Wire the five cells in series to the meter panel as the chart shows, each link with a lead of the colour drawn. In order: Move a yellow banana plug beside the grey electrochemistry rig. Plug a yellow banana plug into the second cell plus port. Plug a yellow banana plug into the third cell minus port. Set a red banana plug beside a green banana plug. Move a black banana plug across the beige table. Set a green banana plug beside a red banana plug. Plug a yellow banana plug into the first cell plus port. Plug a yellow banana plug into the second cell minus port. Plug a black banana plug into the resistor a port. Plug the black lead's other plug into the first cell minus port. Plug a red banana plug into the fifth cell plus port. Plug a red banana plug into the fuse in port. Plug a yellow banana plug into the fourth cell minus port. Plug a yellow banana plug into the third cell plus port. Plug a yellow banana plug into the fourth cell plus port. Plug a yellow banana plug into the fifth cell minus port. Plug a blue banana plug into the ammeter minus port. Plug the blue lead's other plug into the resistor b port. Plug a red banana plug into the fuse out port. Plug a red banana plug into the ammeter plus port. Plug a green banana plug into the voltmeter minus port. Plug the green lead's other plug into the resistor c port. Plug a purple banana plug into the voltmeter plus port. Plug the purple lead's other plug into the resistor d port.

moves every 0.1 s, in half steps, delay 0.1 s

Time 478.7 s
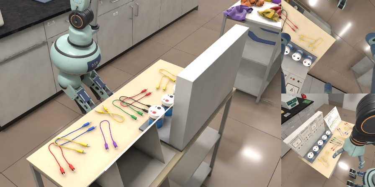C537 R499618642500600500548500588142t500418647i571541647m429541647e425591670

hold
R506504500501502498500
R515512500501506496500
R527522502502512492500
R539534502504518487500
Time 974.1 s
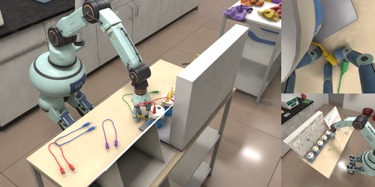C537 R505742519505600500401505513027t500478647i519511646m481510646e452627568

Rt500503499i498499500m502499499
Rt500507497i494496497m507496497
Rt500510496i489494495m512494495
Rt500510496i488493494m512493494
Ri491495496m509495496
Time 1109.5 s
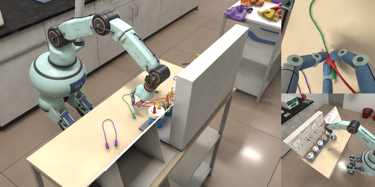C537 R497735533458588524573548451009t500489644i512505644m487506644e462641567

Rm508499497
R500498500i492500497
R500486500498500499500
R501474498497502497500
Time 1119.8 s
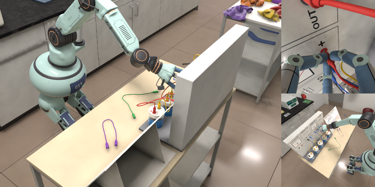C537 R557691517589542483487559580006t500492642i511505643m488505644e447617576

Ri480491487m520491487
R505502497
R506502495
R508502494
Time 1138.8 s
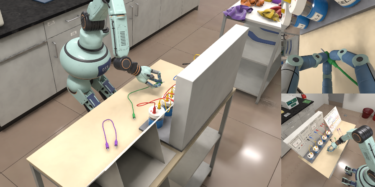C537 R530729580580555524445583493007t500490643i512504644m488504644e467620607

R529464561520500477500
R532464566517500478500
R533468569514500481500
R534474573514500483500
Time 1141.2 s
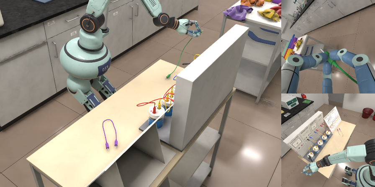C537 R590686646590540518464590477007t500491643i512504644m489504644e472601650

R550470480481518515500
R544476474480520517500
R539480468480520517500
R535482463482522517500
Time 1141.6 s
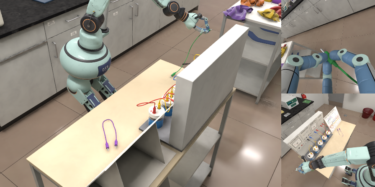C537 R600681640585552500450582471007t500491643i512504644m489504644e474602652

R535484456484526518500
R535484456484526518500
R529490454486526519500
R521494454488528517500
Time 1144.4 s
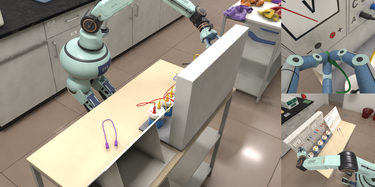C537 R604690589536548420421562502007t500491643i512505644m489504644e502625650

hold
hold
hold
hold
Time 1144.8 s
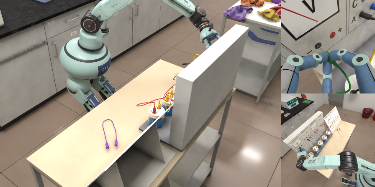C537 R604690589536548420421562502007t500491643i512505644m489504644e502625650

hold
hold
hold
hold
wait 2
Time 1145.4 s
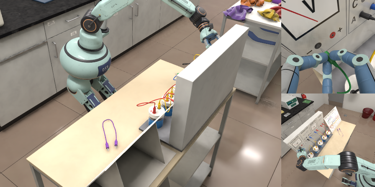C537 R604690589536549420421562502007t500491643i512505644m489504644e502625650

hold
hold
hold
R502500501501502503500
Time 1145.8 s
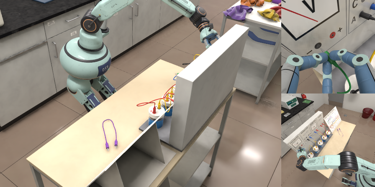C537 R604690589536549420421562502007t500491643i512505644m489504644e502625650

R502500501503502503500
R507498498505502506500
R508498496506502508500
R508500496506504508500
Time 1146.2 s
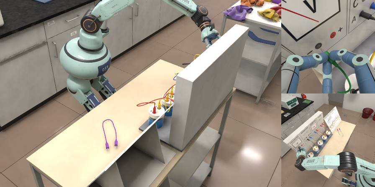C537 R605690589533553422419558505007t500491643i512505644m489504644e503627650

R508498496506504508500
R507498498504502508500
R505498497503500505500
hold
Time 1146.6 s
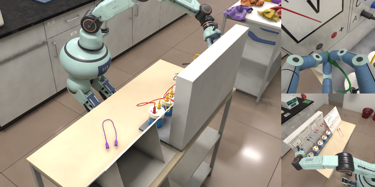C537 R606690588529557423416554508007t500491643i512505644m489504644e505630649

R500500500
hold
hold
hold
hold
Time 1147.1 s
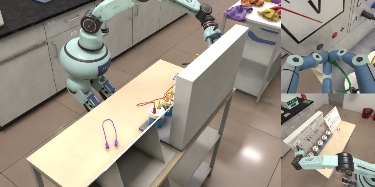C537 R606690588529557423416554508007t500491643i512505644m489504644e505630649

hold
hold
R501500498
R501500496
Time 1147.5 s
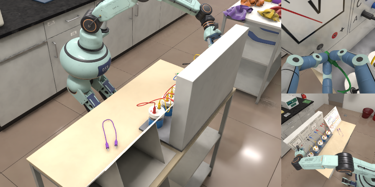C537 R606690588529557423416554508007t500491643i512505644m489504644e505630649

R503500497
R503500497
R503500497
R503500497
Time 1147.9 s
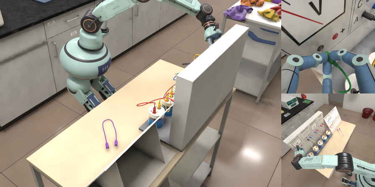C537 R607690588529557423416554508007t500491643i512505644m489504644e506631649

R503500497
R503500499
R504502499
hold
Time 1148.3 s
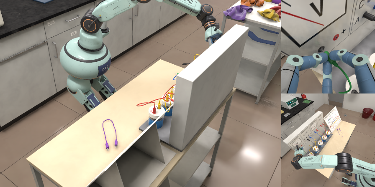C537 R608690587529557423416554508007t500491643i512505644m489504644e507632649

R503500497
hold
R501500496
hold
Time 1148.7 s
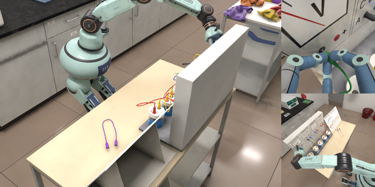C537 R608690587529557423416554508007t500491643i512505644m489505644e507632649

R500500500
hold
hold
hold
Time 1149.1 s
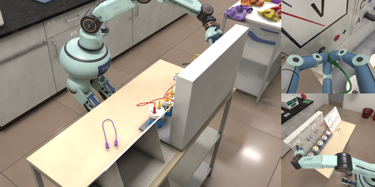C537 R608690587529557423416554508007t500491643i512505644m489505644e507632649

hold
hold
hold
hold
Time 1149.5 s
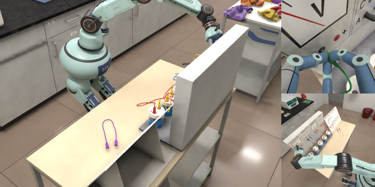C537 R608690587529557423416554508007t500491643i512505644m489505644e507632649

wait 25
R503500499
hold
R505502497
hold
R503502497
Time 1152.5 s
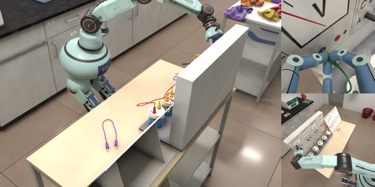C537 R608690587529557423416554508007t500491643i512505644m489505644e507633649

R504502495
hold
hold
hold
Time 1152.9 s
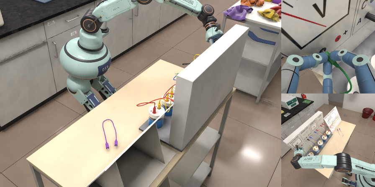C537 R609690586529557423416554508007t500491643i512505644m489505644e507633649

hold
hold
hold
hold
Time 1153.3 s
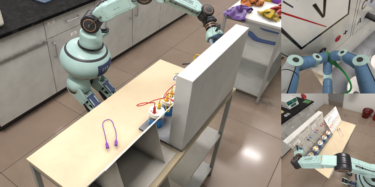C537 R609690586529557423416554508007t500491643i512505644m489505644e507633649

hold
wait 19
Ri494498497
Rt500498501i496499498m504499499
Rt500493503i501502501m498502501
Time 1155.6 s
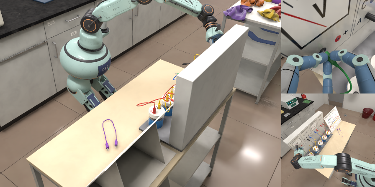C537 R609690586529557423416554508007t500491643i512505644m489505644e507633649

R501502498499498497500t500489504i505505502m494505503
R500502500497496495500t500490503i506505502m493505502
R495502503494492492500i506505502m494505502
R490500505491488489500i503502501m497502501
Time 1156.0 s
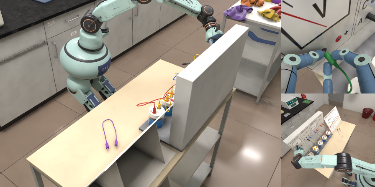C537 R609691586532555423417556506022t500481646i516510646m483509646e506631649

R488502505490486486500
R491504501490486484500
R494506498488484484500
R496506499488484484500
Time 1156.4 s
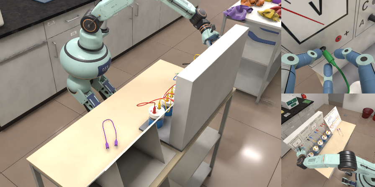C537 R607691587545545423424564493027t500479647i518511647m481511647e501625648

R496504499490484484500
R497506497492486487500
R499506496493488489500
R499504497494492492500
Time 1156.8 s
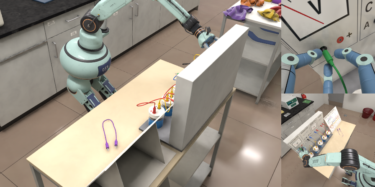C537 R607692586557534425432571480027t500479647i518511647m481511647e499623647

hold
hold
hold
hold
Rt500502499i498499499m502499499
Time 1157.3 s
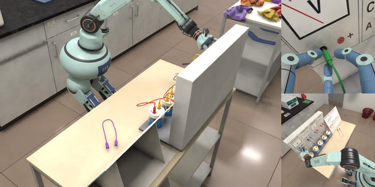C537 R607692586560531426435572477027t500479647i518511647m481511647e499623646

R503498499t500507497i492495496m509495496
Rt500505500i496497500m504497500
R503498499m503498501
Rt500499502i502501502m498501502
Rt500506497i492495496m509495496
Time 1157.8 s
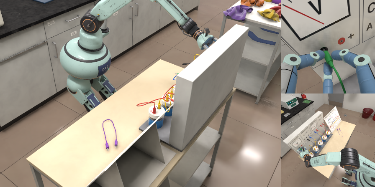C537 R607691586560531426435572477016t500484646i514508646m486508646e499623646

Rt500501500i499500500m501500500
Rt500505498i494497497m506497497
Rt500508496i489494494m512494493
Rt500515492i480489487m520489486
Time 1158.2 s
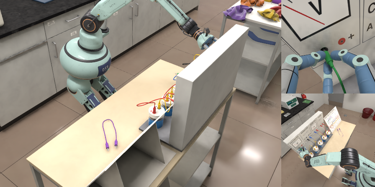C537 R607692586560531426435572477011t500487645i512507645m488506646e499623646

Rt500517490i478488484m523487483
hold
Rm523489485
hold
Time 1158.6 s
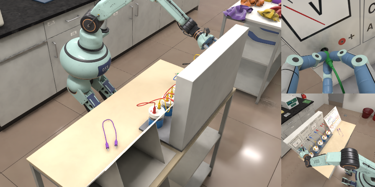C537 R607691586560530426435572477007t500488644i511505644m489505644e499623646

hold
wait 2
R501500498
R501500496
hold
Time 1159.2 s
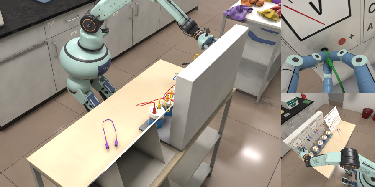C537 R607692586560531426435572477007t500489644i511505644m489505645e499623646

R502500494
R504500495
R504500493
R504500493
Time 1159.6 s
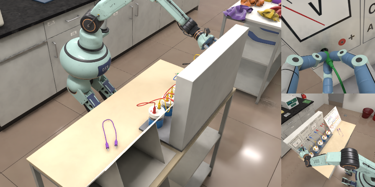C537 R608691586560531426435572477007t500489644i511505644m490505645e499623646

R506500494
R506500494t500515492i478490485m523488484
R509500492
R509500490
